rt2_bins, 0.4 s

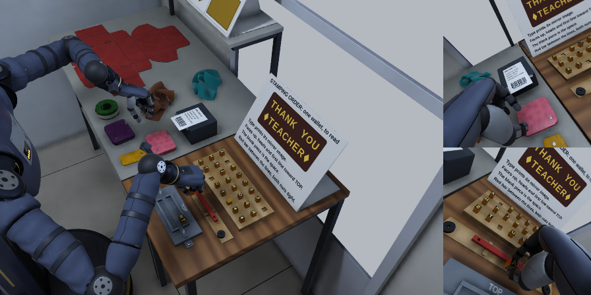R 543 -214 76, 4 0 -100, 99 13 4, 3, tips 15 33 124, 16 58 126, 6 45 63, -10 43 55, -22 42 51. L 483 92 142, 3 -24 -97, -99 -13 0, 11, tips 15 -28 124, 15 -65 125, 6 -44 74, -10 -40 66, -22 -39 59. Camera 346 -934 1061, 26 63 -73, 92 -38 0

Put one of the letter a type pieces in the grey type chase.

0 87 100 117 128 128 128 254 128 128 128 128 128 128 128 128 128 128 128 128 128 128 128 128 128 128 128 128 128 225 128 128 128 128 128 128 128 128 128 128 128 128 128 128 128
